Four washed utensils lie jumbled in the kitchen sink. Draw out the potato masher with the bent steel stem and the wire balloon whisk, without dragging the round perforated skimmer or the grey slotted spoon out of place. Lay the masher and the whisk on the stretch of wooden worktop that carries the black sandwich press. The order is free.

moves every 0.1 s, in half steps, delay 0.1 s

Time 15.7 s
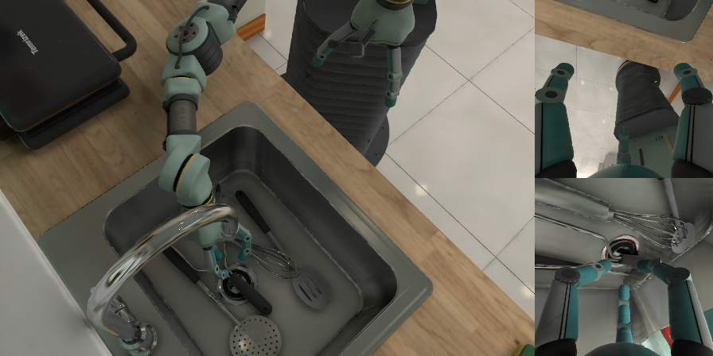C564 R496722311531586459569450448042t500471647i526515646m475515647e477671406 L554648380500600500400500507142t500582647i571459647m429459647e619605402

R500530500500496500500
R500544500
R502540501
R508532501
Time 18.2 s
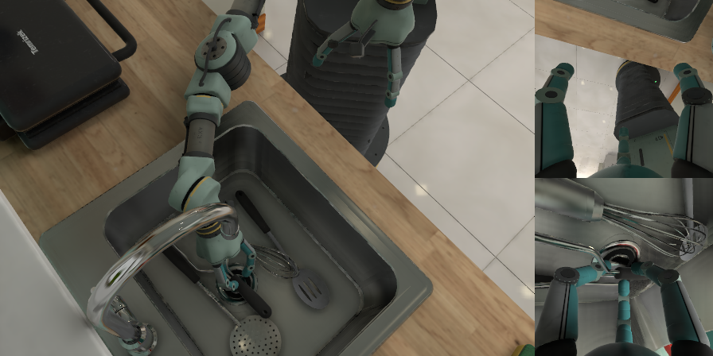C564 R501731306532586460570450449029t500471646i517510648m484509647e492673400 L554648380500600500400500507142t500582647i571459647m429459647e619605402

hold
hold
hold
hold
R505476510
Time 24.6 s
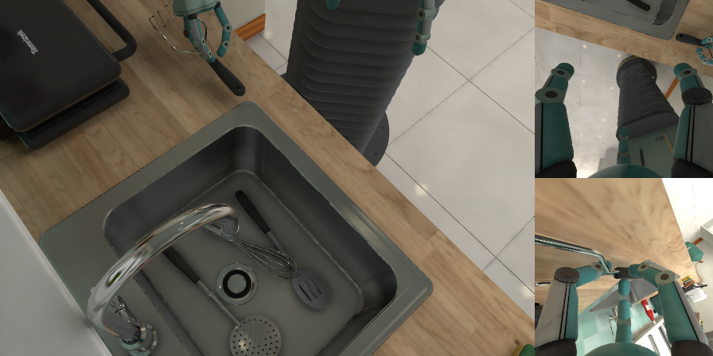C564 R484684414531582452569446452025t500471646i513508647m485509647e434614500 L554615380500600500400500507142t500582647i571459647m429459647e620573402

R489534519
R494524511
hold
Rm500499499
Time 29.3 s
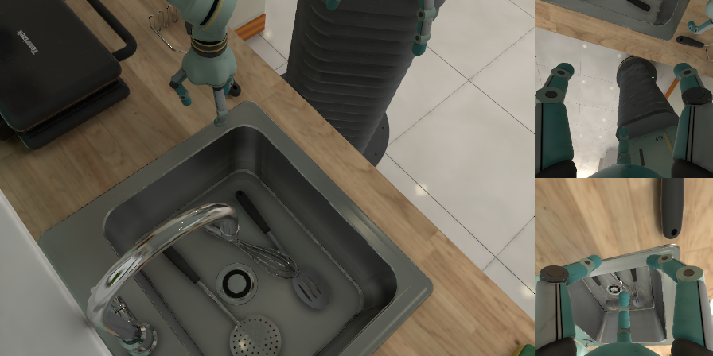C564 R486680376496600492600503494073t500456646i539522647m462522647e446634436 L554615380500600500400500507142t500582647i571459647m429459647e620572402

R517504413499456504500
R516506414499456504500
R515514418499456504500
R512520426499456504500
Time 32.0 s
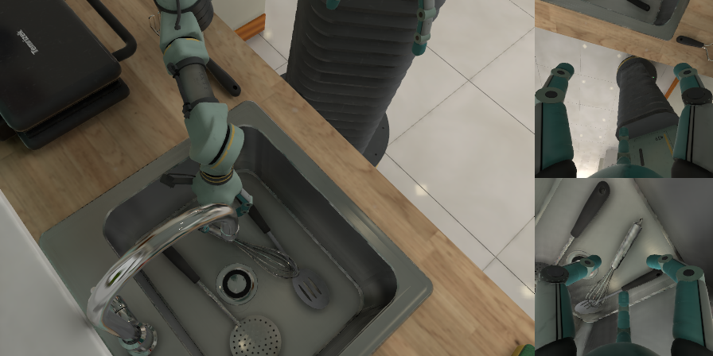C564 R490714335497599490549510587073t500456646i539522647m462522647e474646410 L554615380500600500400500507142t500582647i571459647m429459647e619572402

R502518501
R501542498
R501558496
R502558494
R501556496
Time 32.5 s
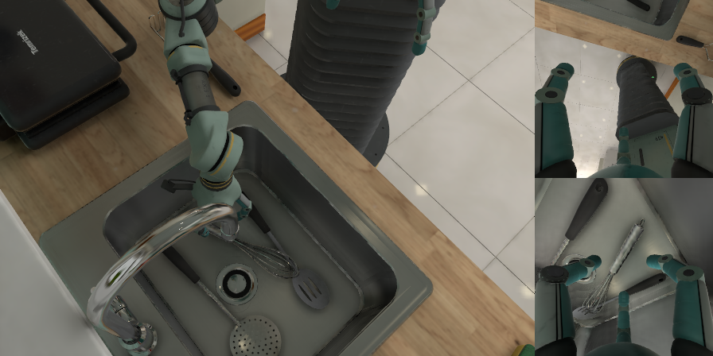C564 R490721335497599490549510587073t500456646i539522647m462522647e477649409 L554615380500600500400500507142t500582647i571459647m429459647e619572402

R503554499
R501548498
R501540498
R500524500
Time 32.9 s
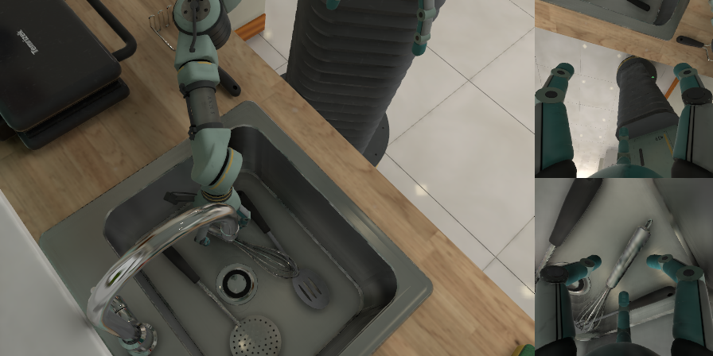C564 R490732333497599490549510587073t500456646i539522647m462522647e483655408 L554615380500600500400500507142t500582647i571459647m429459647e619572402

hold
hold
R502496505
R502496505
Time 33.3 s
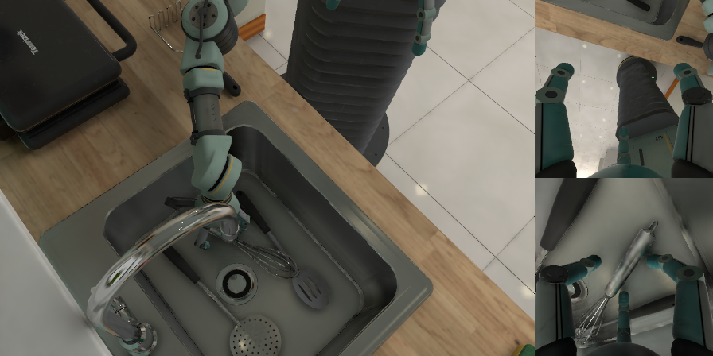C564 R489736333497599490549510587073t500456646i539522647m462522647e486656407 L554615380500600500400500507142t500582647i571459647m429459647e619572402

hold
hold
Rt500516501i491495500m509495500
Rt500511503
Rt500516501
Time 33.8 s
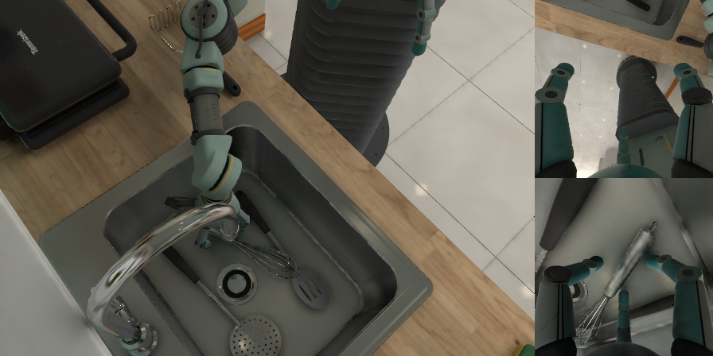C564 R489736333497599490549510587062t500463647i535520647m465520647e485657407 L554615380500600500400500507142t500582647i571459647m429459647e619572402

Rt500518498
Rt500520496
Rt500520495
Rt500519494
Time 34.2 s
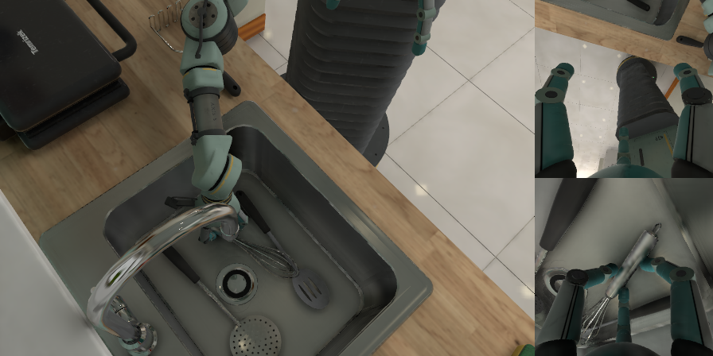C564 R489736333497599490549510587041t500484646i530518647m470517647e485657407 L554615380500600500400500507142t500582647i571459647m429459647e619572402

Rt500518493i499497499
Rt500518492i499493499m501496499
Rt500519491i499486499m501492499
Rt500520490i497483498m501487498
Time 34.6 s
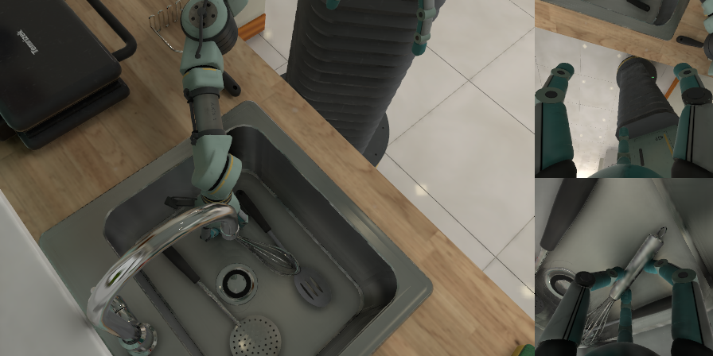C564 R489735333497599490549510587039t500492645i530523647m470522647e485656407 L554615380500600500400500507142t500582647i571459647m429459647e619572402

Rt500520489i494481497m502483497
Ri492480496m504482496
R503494503
R508474503
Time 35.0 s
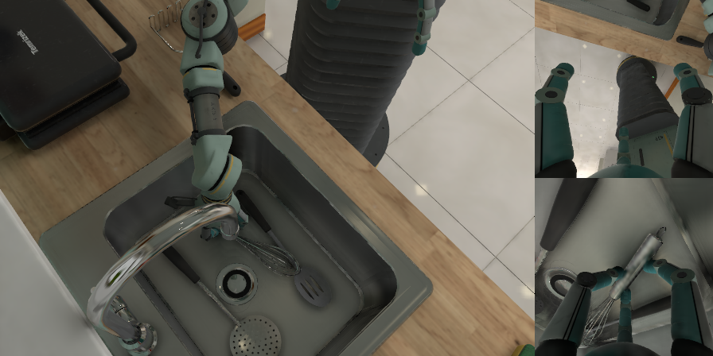C564 R489735333497599490549510587038t500491646i529522647m470521647e485656407 L554615380500600500400500507142t500582647i571459647m429459647e619572402

R513448500498502499500
R516424502498506499500
R518414504500512500500
R518406509500520500500
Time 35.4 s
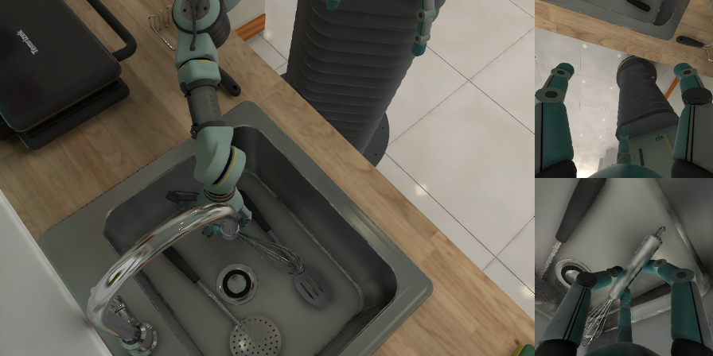C564 R492725333497599489552511585038t500491647i529522647m470520647e481651408 L554615380500600500400500507142t500582647i571459647m429459647e619572402

R517398511500530500500
R515398516500536500500
R514402520501540498500
R507408526500540500500
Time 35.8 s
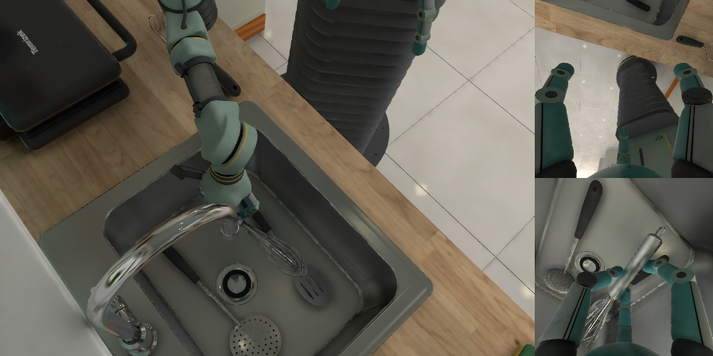C564 R494709335495599490566511574038t500491647i529522647m470520647e476644408 L554615380500600500400500507142t500582647i571459647m429459647e619572402

R504408529500540500500
R501414532502538501500
R500420534503536499500
R500434530501530498500
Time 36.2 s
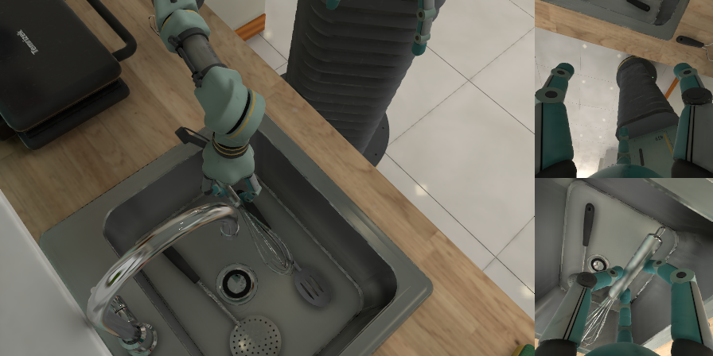C564 R494693340492599491583511555038t500491647i529522647m470520647e471635410 L554615380500600500400500507142t500582647i571459647m429459647e619572402

R500448523500524500500
R502470513
R502486507
R503496503
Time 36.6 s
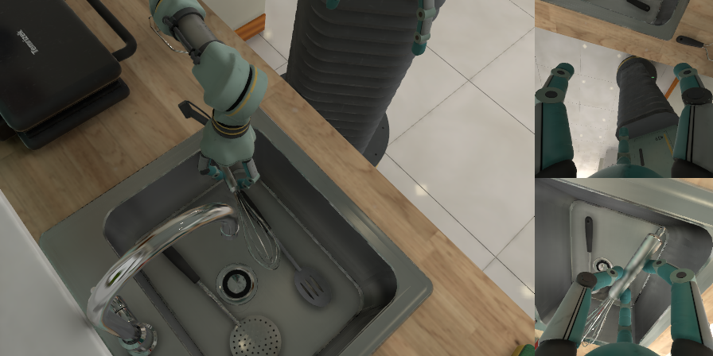C564 R494685343492599492590511543038t500491647i529522647m470520647e468630411 L554615380500600500400500507142t500582647i571459647m429459647e619572402

hold
hold
R495496513500510500500
R484496526500520500500
R473496539500530500500
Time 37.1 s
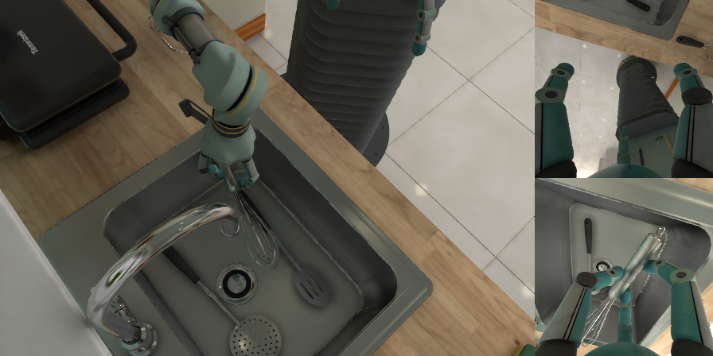C564 R493685344491599493591511540038t500491647i529522647m470520647e468630411 L554615380500600500400500507142t500582647i571459647m429459647e619572402

R466496547500536500500
R464496553500542500500
R463498555500544500500
R463498555500544500500
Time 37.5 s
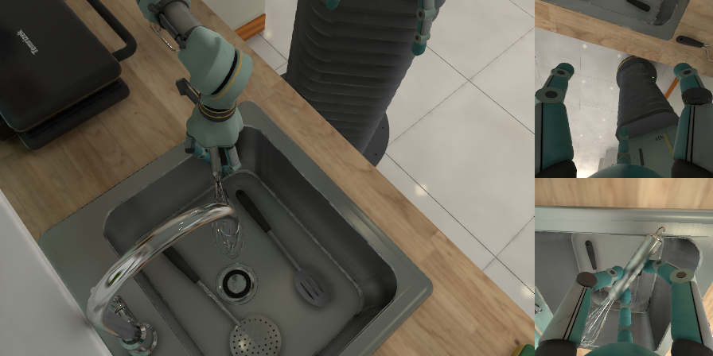C564 R487685353490599495598511517038t500491647i529521647m470520647e461630417 L554615380500600500400500507142t500582647i571459647m429459647e619572402

R464496553500544500500e468516535
R464496553500544500500
R461498554500544500500
R461498554500542500500
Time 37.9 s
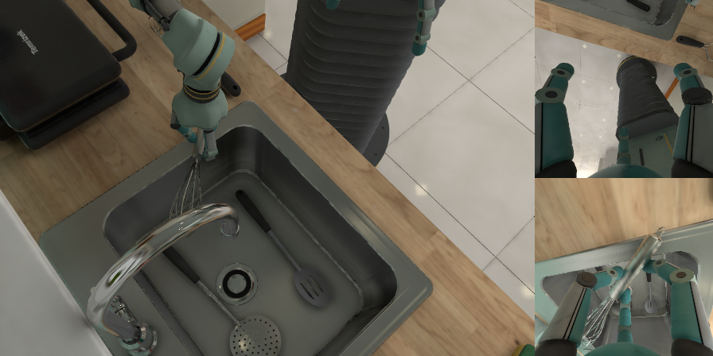C564 R480685362489599498599510489038t500491647i529521647m470520647e454633425 L554615380500600500400500507142t500582647i571459647m429459647e620573402

R461498554500542500500
R464496553500544500500
R463496555500544500500
R463496555500544500500
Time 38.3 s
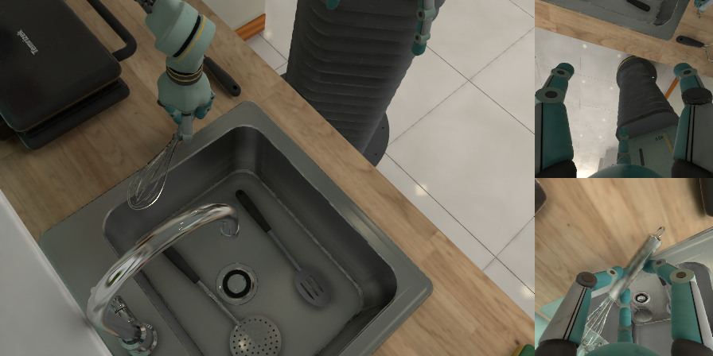C564 R472685372489599501592510462038t500491647i529521647m470520647e448634433 L554615380500600500400500507142t500582647i571459647m429459647e620572402

R462500552502542501500
R466508547502538501500
R473518539500532500500
R483532528500522500500
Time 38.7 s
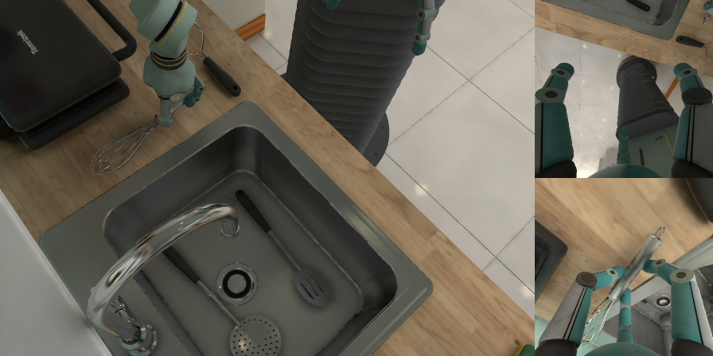C564 R465686381490599504579511439038t500491647i529521647m470520647e443635442 L554615380500600500400500507142t500582647i571459647m429459647e620573402

R492538516500512500500
R497528509
hold
hold
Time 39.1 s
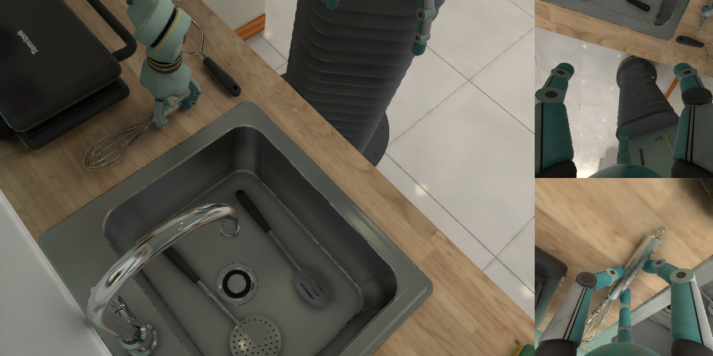C564 R463693384490599505574511433038t500491647i529521647m470520647e441638446 L554615380500600500400500507142t500582647i571459647m429459647e620573402

R504496501
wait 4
R502498501
hold
hold
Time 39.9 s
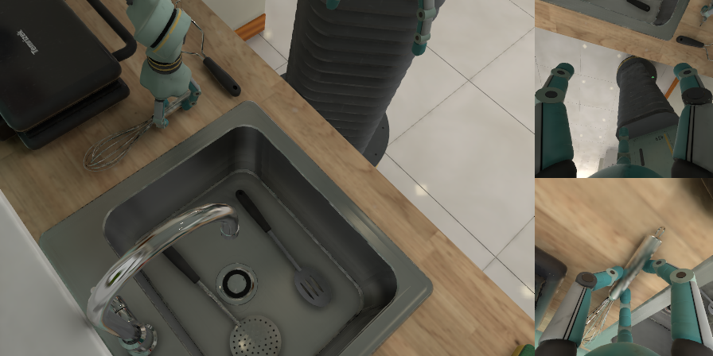C564 R463693384490599505574511434038t500491647i529521647m470520647e441638446 L554615380500600500400500507142t500582647i571459647m429459647e620573402

hold
Rt500492498i510506500m490506500
Rt500491498i513507500m487507500
Rt500491498i513508500m487508500
Rt500490498i509505500m492505500
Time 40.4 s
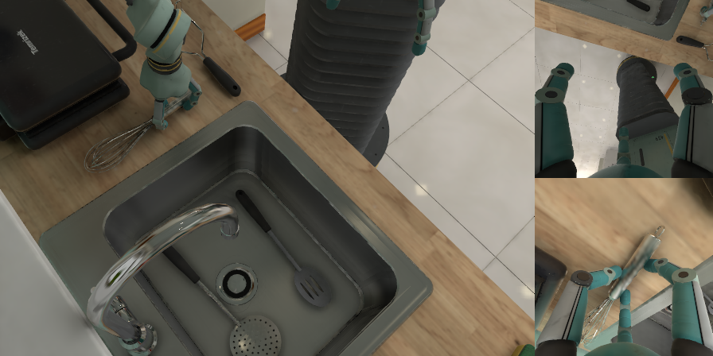C564 R463693384490599505574511434050t500486645i534524647m464523647e441638446 L554615380500600500400500507142t500582647i571459647m429459647e620573402

Rt500484501i501498500m500499500
Rt500481502i498495499m503496500
Rt500486503
Ri498497500m502497500
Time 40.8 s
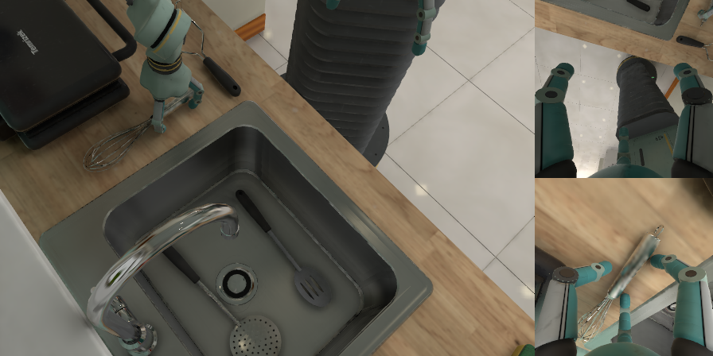C564 R463693384490599505574511434069t500469645i541526647m459526647e441638446 L554615380500600500400500507142t500582647i571459647m429459647e620573402

Ri499498500
hold
hold
R504476501
R508452501
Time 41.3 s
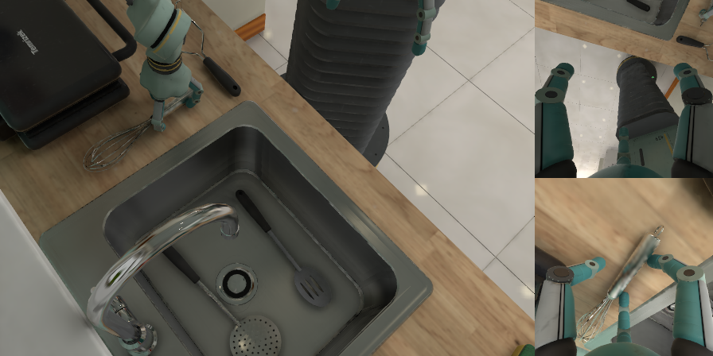C564 R463693384490599505574511434070t500462647i539523647m461523647e441638446 L554615380500600500400500507142t500582647i571459647m429459647e620573402

R517424500
R528412504
R540410506e506446479
R546418508e509446476
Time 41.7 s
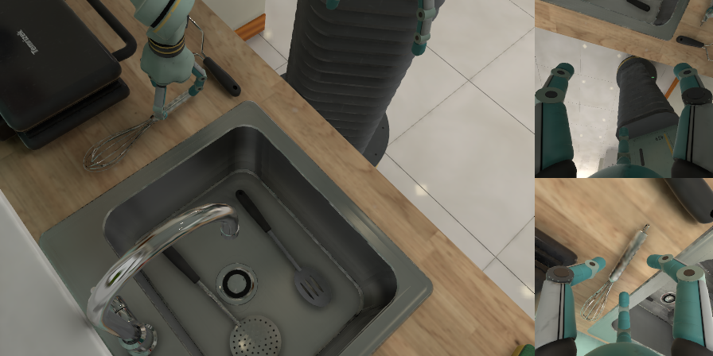C564 R466680384490599504574510434070t500462647i539523647m461523647e441633444 L554615380500600500400500507142t500582647i571459647m429459647e620573402

R542434509e508452477
R533452508e511468483
R521472506
hold
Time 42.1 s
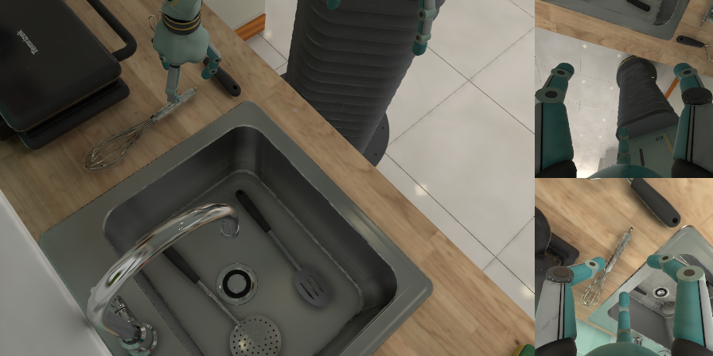C564 R473668385490599504574511434070t500462647i539523647m461523647e442624441 L554615380500600500400500507142t500582647i571459647m429459647e620572402

hold
hold
hold
hold
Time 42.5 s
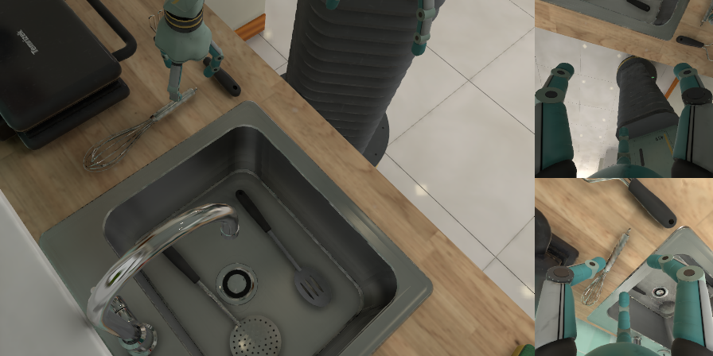C564 R474668385490599505574511434070t500462647i539523647m461523647e443623441 L554615380500600500400500507142t500582647i571459647m429459647e619572402

hold
hold
hold
hold
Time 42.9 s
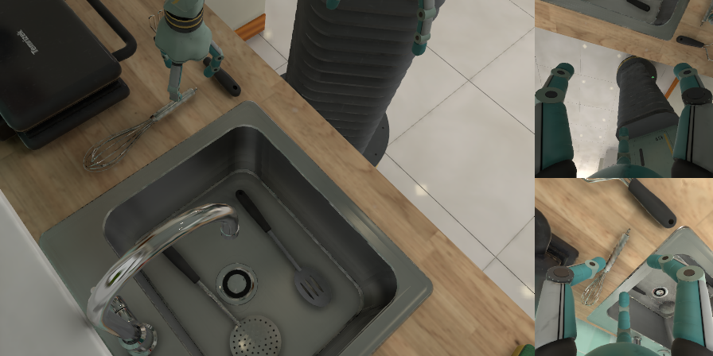C564 R474668385490599505574511434070t500462647i539523647m461523647e443623441 L554615380500600500400500507142t500582647i571459647m429459647e620572402

done
